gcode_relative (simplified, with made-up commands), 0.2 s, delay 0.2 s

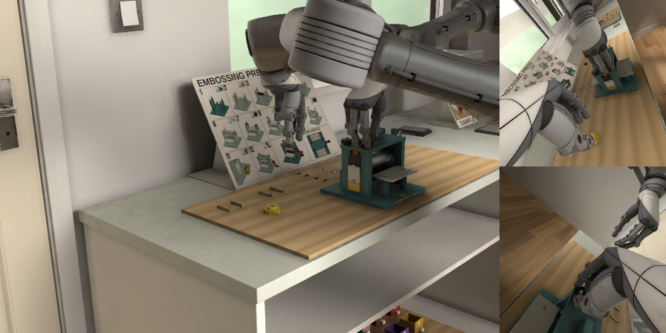R 531 77 911, 0 -1 -100, -3 100 -1, 8, tips 17 39 133, 26 63 135, 7 63 134, -11 44 66. L 567 285 958, 0 0 -100, -50 87 0, 29, tips 15 -28 134, 25 -73 136, 7 -73 135, -11 -44 72. Base. Camera -283 1229 1281, 69 -67 -29, -70 -71 -3

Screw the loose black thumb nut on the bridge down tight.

T1 G91 G1 X-0.5 Y0.6 Z-0.3 A0.0 B0.1 C-17.9 S0.0
T1 M100 (thumb) -1.2 -5.4 3.0
T1 M100 (index) 1.0 3.3 1.4
T1 M100 (middle) 0.3 2.5 1.8
T1 M100 (ring) 0.0 0.5 -1.9
T2 G91 G1 X0.3 Y0.0 Z-0.2 A0.0 B0.0 C0.0 S28.5
M100 (base) -0.1 0.1 0.0
